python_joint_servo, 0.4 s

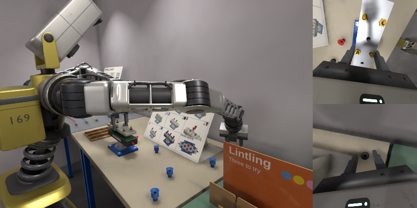R joints 88 43 -115 49 -63 40 -18, 650 -392 44, 49 13 -86, 26 -97 0, 44. L joints 106 27 -108 119 97 -74 -11, 344 64 123, 0 -1 -100, -99 16 0, 56. Torso joints 407. Base. Camera -137 -681 405, 70 69 -20, 70 -71 -5
right.servo_j([1.532, 0.759, -2.015, 0.861, -1.108, 0.691, -0.308])
right.gripper.move(0.044)
left.servo_j([1.845, 0.477, -1.888, 2.071, 1.698, -1.287, -0.196])
left.gripper.move(0.056)
torso.move(0.407)
base.move(0.000, 0.000, 0.000)

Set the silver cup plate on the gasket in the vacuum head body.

right.servo_j([1.533, 0.760, -2.015, 0.862, -1.108, 0.690, -0.307])
left.servo_j([1.828, 0.472, -1.900, 2.069, 1.675, -1.275, -0.190])
left.gripper.move(0.046)
